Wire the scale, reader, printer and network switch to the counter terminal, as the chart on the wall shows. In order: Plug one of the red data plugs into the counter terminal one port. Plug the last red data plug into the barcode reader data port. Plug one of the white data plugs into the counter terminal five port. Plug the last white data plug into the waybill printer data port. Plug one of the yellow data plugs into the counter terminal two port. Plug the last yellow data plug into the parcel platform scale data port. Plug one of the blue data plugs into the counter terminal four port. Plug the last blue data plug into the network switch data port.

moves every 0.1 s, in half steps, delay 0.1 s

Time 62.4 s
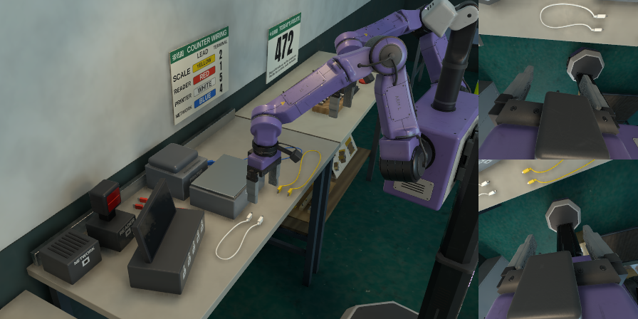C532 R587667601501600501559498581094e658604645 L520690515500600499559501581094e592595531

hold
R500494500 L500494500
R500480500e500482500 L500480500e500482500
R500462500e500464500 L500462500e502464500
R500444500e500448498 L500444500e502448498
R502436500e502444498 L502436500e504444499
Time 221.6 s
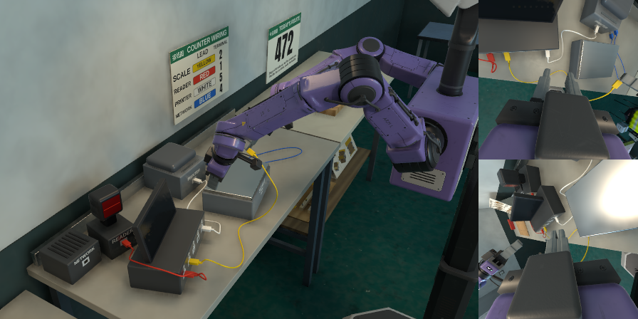C532 R507690578442570458540569561004e612629636 L488686526481588544541467585032e565593480

R502502498 L567478617541532490500
L564478618541532488500
L564484618541532488500e466548476
R502502500 L570490622541532490500
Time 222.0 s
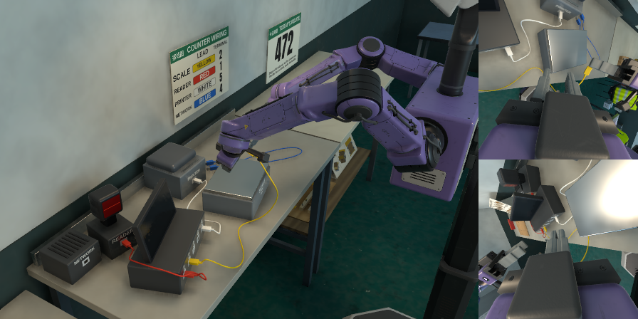C532 R507690578442570458540569560004e612629636 L498683545495577564553448567032e563599473

L570506613535528491500
R504502501 L563526596524520495500
L547536567515510497500
L528530539
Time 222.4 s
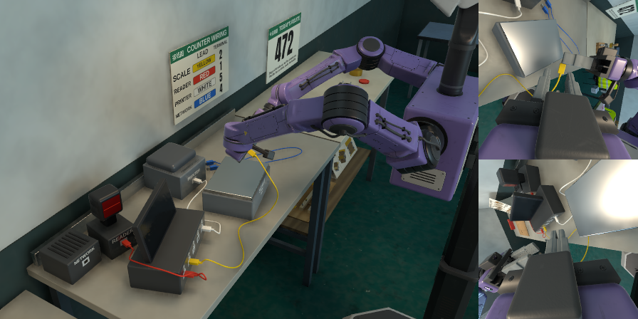C532 R508691578442570458540569560004e612629636 L508683563510563577559434547032e557606473

hold
hold
hold
hold
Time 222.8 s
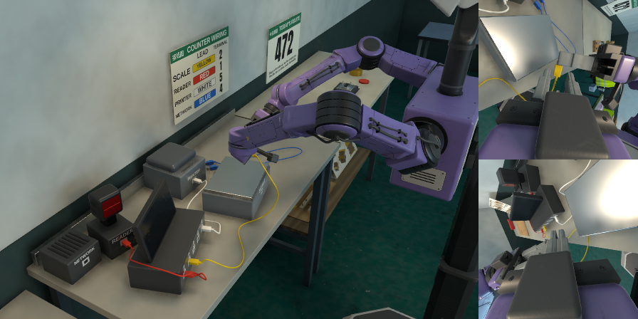C532 R508691578442570458540569561004e612629636 L512687567511561579559432544032e555609473

hold
hold
L507512514
L513526525
L519538535
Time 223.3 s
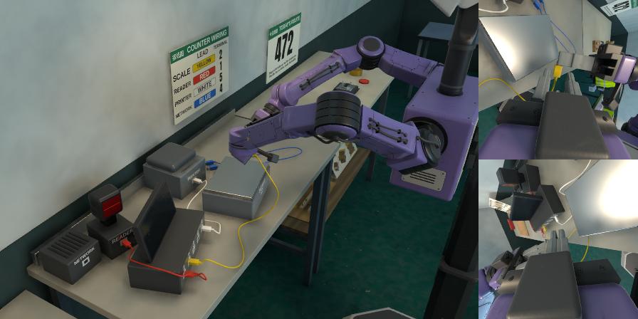C532 R508691578442570458540569561004e612629636 L512688568511561579559432544032e554610473

L519538537
L514528528
hold
hold
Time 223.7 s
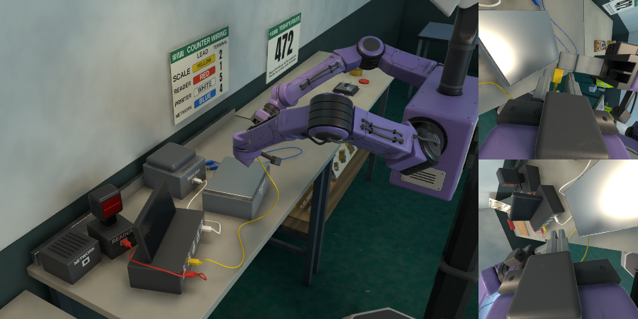C532 R508691578442570458540569560004e612629636 L515693574512561579559432544032e551612477

hold
hold
L500500500500500500468
hold
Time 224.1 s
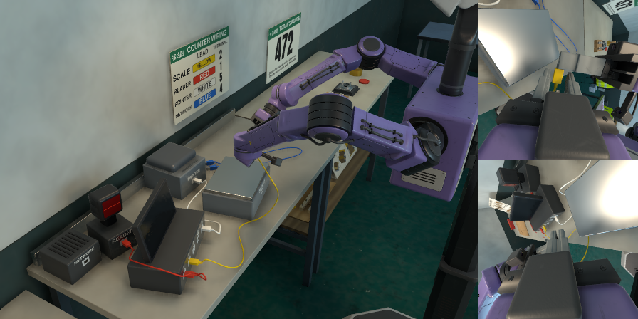C532 R508691578442570458540569561004e612629636 L515694574511561579559432544031e551612477

hold
hold
hold
hold
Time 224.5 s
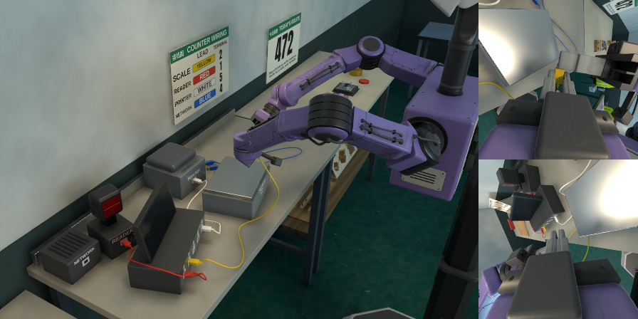C532 R508691578442570458540569560004e612629636 L515694574512561579559432544016e551613477

hold
R502500500500498500517
hold
hold
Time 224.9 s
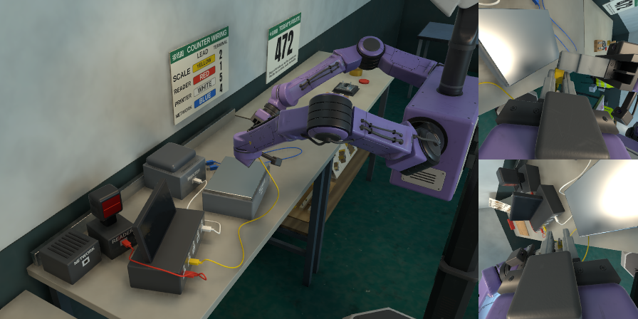C532 R508691578442570458539569561021e612629636 L515694574512561579559432544016e551613477

hold
R502496502
R510486508
R523474517500502500504 L504504501498500500500
R540460531500502498500 L524522501493496503500
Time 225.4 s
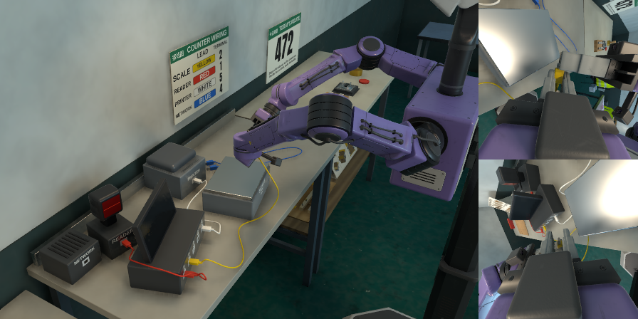C532 R508690578442570458539569561021e613629636 L515694574512561579559432544016e551613477

R552452542501504494500 L547544502487490505500
R562456554505508487500 L573570502478486507500
R565466561508512481500e549442529 L590586501472482508500
R566474565509514475500 L598596499469480510500
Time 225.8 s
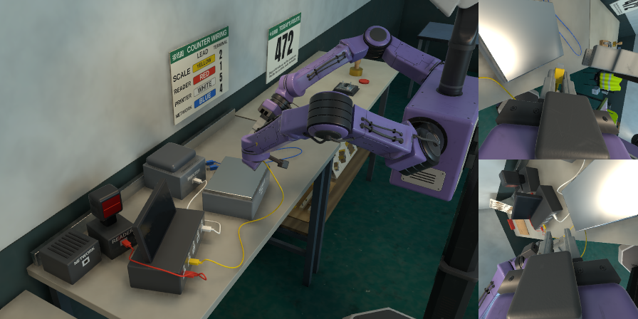C532 R515684584443572460542568560025e619620642 L521699574507565575559436550016e551611478

R565480567510516472500 L600598499467480509500
R565480569511516470500 L601600497467478511500
R564480571513516470500 L599598495465476511500
R566480574512516472500 L594592492463476512500
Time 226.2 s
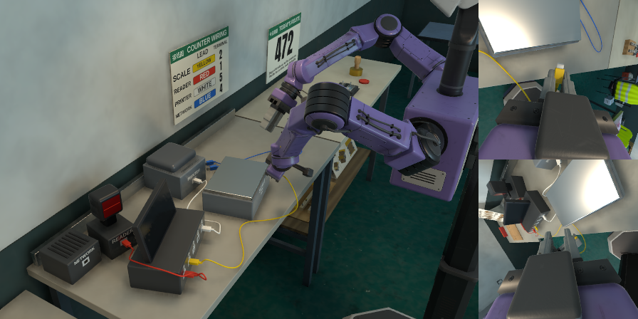C532 R526680594451581468556558560025e627612645 L537715575496578563555449566016e550610486

R568480572512516472500e543464511 L580580491461474512500e495502628
R568478572512516472500 L556560486461474512500e515486636
R567478570511516470500 L531538480461474512500e540468636
R567478568511516470500 L496508472460474514500e572442632
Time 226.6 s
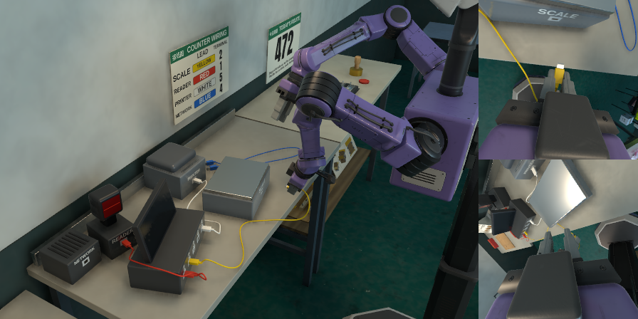C532 R538676607462590479570543557025e636604647 L551730573481589541546471584016e550609510

R568478566511516470500 L462484469460474514500e600426626
R568476566512516472500 L424472471463474512500e612432616
R564476563512516474500 L400472480467476511500e585458588
R556480553509514477500 L394484498
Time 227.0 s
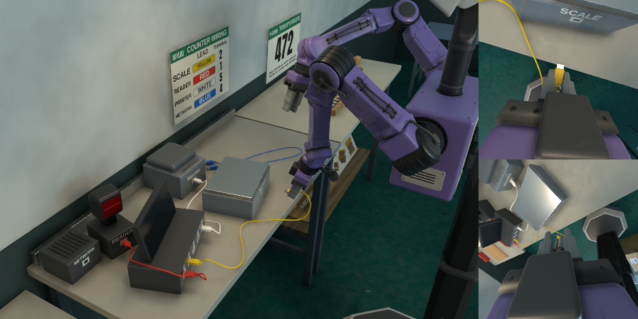C532 R547673616474595486580530553025e640600648 L547729569472594520536491593016e561600525

R542488542508510481500 L406498508489492504500
R524494524505506487500 L437506509
L464504505
hold
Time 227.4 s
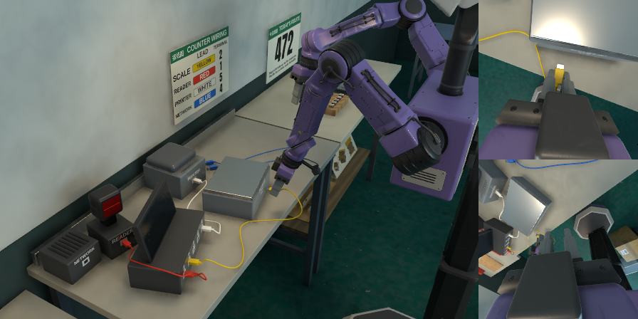C532 R554670624483598491585519549025e644597648 L532728569468594509530501595016e565600531

R504498501
hold
hold
hold
